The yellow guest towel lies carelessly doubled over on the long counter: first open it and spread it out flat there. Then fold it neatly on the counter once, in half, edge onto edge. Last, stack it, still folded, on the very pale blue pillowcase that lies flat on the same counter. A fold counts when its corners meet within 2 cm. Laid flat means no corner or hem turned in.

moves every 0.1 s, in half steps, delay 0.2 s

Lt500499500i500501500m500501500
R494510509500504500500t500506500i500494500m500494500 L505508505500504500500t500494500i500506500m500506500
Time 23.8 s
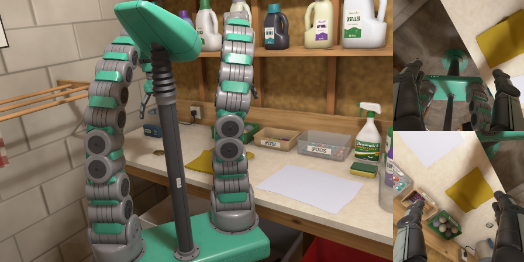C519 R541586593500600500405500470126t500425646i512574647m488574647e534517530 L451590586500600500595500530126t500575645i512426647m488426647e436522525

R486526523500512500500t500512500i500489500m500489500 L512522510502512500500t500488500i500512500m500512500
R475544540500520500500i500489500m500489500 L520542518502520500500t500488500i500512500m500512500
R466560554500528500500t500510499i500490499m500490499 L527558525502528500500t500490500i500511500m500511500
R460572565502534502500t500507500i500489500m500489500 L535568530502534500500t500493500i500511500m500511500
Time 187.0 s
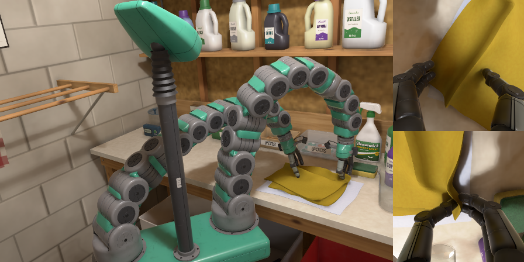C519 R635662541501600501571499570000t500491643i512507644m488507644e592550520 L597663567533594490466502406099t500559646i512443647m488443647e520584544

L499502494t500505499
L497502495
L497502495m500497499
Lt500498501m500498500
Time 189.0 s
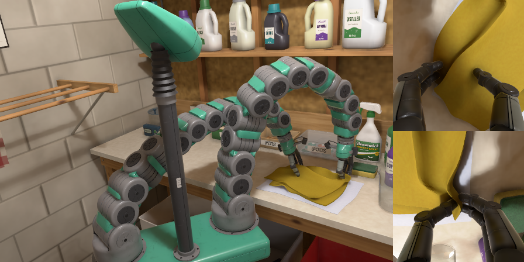C519 R635662541501600501571499570000t500491643i512507644m488507644e592550520 L596663566533594490466502406059t500536645i512464647m488457647e519583543

Lt500525504i500480503m500482503
Lt500535500i500466500m500475501
Lt500534497i500473499m500471498
Lt500526494i500479497m500475495
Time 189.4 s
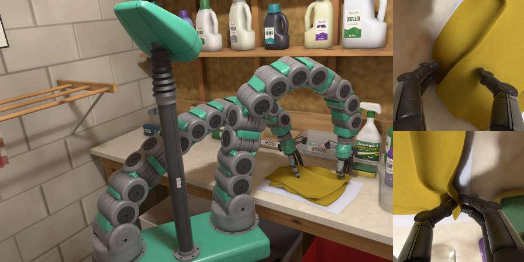C519 R635662541501600501571499570000t500491643i512507644m488507644e592550520 L596663566533594490466502406092t500554650i512447650m488445650e519582543

Lt500519493m500481494
Lt500512494i500495499m500491497
Lt500506496m500502501
Lm500506502
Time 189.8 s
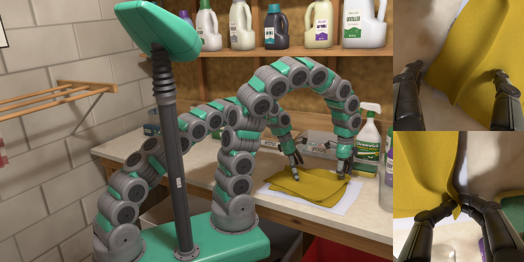C519 R635662541501600501571499570000t500491643i512507644m488507644e592550520 L596663566533594490466502406126t500581643i512426647m488420644e519583543

Lt500499500
Lt500496502
Lt500493504
hold
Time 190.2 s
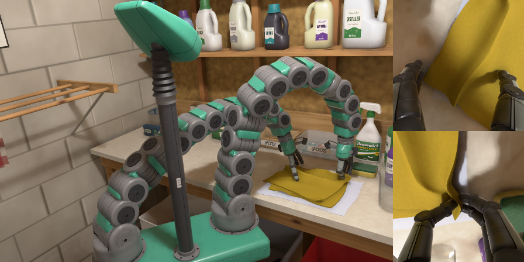C519 R635662541501600501571499570000t500491643i512507644m488507644e592550520 L596664566533594490466502406126t500582642i512426647m488426646e519583543

Lt500495503
Lt500496502
Lt500496502
L500500498
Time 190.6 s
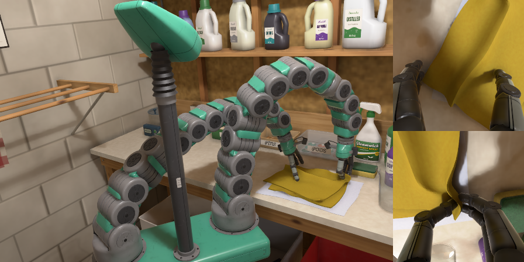C519 R635662541501600501571499570000t500491643i512507644m488507644e592550520 L596663566533594490466502406126t500577645i512426647m488426646e519583543

Lt500496501
L499500496t500497501
L497502495
L497500495
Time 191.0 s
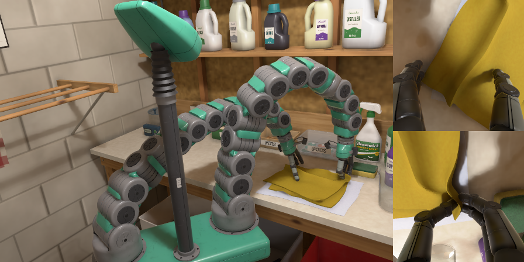C519 R635662541501600501571499570000t500491643i512507644m488507644e592550520 L596663565533594490466502406126t500574646i512426647m488426646e519583543

L499500494
L501500494
L499500496t500501500
L499500496t500502499
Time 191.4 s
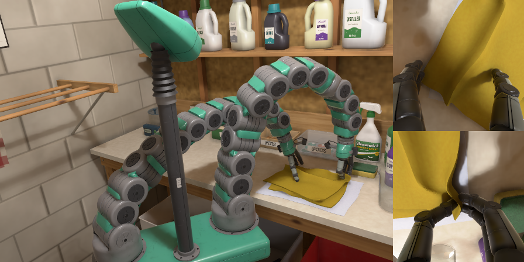C519 R635662541501600501571499570000t500491643i512507644m488507644e592550520 L595663564533594489466501406126t500572646i512426647m488426646e519582542

L499498494
L499490494t500503499
L500478498
L500464500
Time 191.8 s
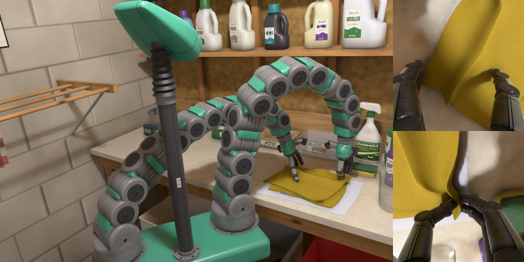C519 R635662541501600501571499570000t500491643i512507644m488507644e592550520 L595662563533594490466502406126t500574646i512426647m488426646e518580541

L500452500
L500444500
L500448500
L500468500
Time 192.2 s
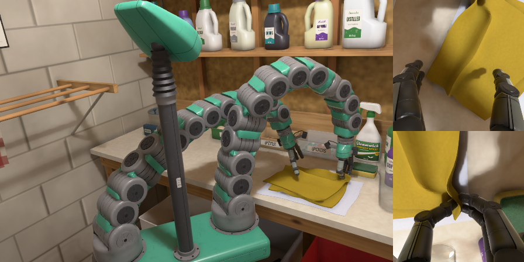C519 R635662541501600501571499570000t500491643i512507644m488507644e592550520 L595652563533594490466502406126t500576646i512426647m488426646e517576540

hold
hold
L500500500t500499500
L500498502t500497500i500502500m500503500
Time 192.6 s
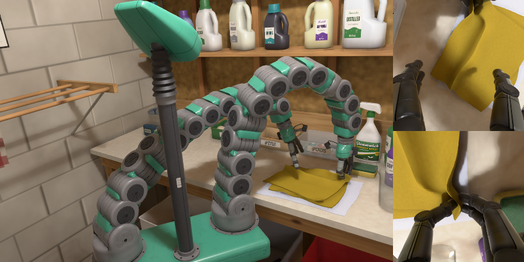C519 R635662541501600501571499570000t500491643i512507644m488507644e592550520 L595648563533594490466502406126t500576646i512426647m488426646e517575540

R498486500 L498494511502506498500t500492500i500508500m500508500
R494470499 L496492521501514494500t500488500i500512500m500512500
R489460498 L493490528502516491500t500489500i500511500m500512500
R487454498 L494488530504516491500t500491500i500510500m500511500
